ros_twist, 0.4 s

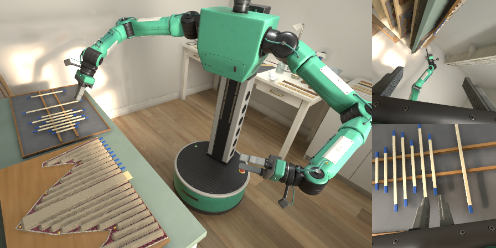R 647 -496 87, 49 -12 -87, -23 -97 0, 16. L 566 336 127, 26 -96 -8, 57 8 82, 110. Base. Camera 1116 455 628, -69 -45 -57, -59 80 8

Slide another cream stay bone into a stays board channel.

right_twist: {linear: {x: -0.054, y: -0.230, z: -0.008}, angular: {x: 0.01, y: 0.00, z: -0.05}}
right_gripper: {position: 0.016}
left_twist: {linear: {x: 0.000, y: -0.001, z: 0.000}, angular: {x: 0.00, y: 0.00, z: 0.00}}
left_gripper: {position: 0.110}
cmd_vel: {linear: {x: 0.000, y: 0.000}, angular: {z: 0.000}}
